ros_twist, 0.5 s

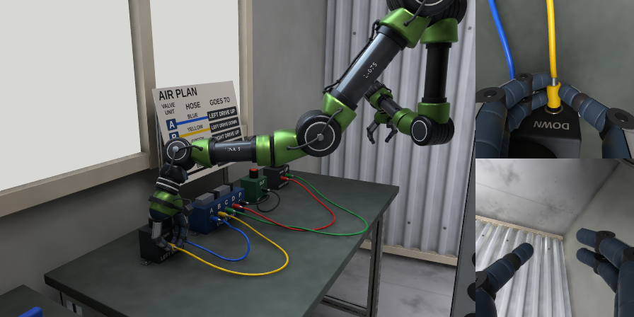R 281 -529 163, 19 -29 -94, 86 51 2, 45, tips 0 -32 146, 12 31 147, -12 30 146. L 581 508 53, -2 -10 -100, 14 99 -10, 7, tips 0 12 144, 12 -12 146, -12 -13 146. Base. Camera -39 1196 516, 50 -83 -25, -86 -51 -2

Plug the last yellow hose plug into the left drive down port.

right_twist: {linear: {x: -0.001, y: 0.000, z: 0.000}, angular: {x: 0.00, y: 0.00, z: 0.00}}
right_gripper: {position: 0.045}
right_thumb: {thumb_x: 0.000, thumb_y: 0.000, thumb_z: 0.000}
right_index: {index_x: 0.000, index_y: 0.000, index_z: 0.000}
right_middle: {middle_x: 0.000, middle_y: 0.000, middle_z: 0.000}
left_twist: {linear: {x: 0.030, y: -0.002, z: 0.006}, angular: {x: 0.00, y: 0.00, z: 0.00}}
left_gripper: {position: 0.000}
left_thumb: {thumb_x: 0.000, thumb_y: 0.000, thumb_z: 0.000}
left_index: {index_x: 0.000, index_y: 0.000, index_z: 0.000}
left_middle: {middle_x: 0.000, middle_y: 0.000, middle_z: 0.000}
cmd_vel: {linear: {x: 0.000, y: 0.000}, angular: {z: 0.002}}
